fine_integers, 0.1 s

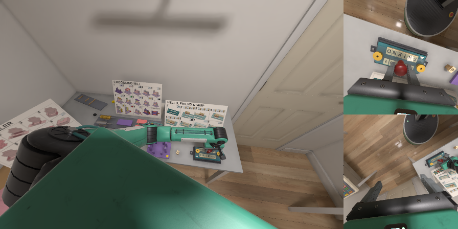R 406 -412 494, 0 0 -100, 0 100 0, 110. L 486 -45 85, 0 0 -100, -47 88 1, 32. Base. Head 29 52. Camera 121 33 827, 54 30 -78, 48 -88 0
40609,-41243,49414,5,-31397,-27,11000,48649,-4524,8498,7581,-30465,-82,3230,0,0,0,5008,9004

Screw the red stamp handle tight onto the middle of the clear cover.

40611,-41217,49421,6,-31396,-31,11000,48645,-4552,8418,7582,-30474,-68,2288,-18,-15,-1,5004,9003
